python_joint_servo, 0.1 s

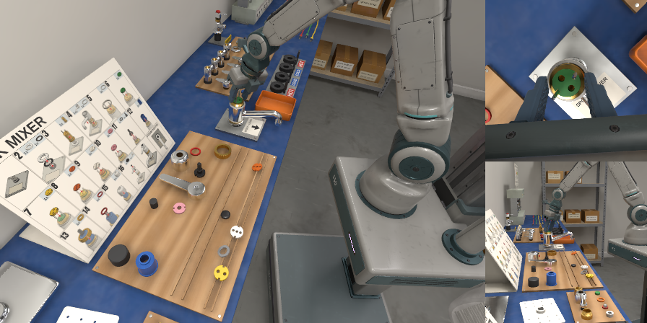R joints 30 24 -8 114 1 23 22, 474 -320 111, 23 -23 -94, -85 -51 -8, 41. Torso joints 531. Camera 499 431 641, -6 -66 -75, -100 -1 9
arm.servo_j([0.515, 0.417, -0.146, 1.993, 0.022, 0.404, 0.386])
arm.gripper.move(0.041)
torso.move(0.531)

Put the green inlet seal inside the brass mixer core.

arm.servo_j([0.516, 0.417, -0.145, 1.993, 0.022, 0.403, 0.385])
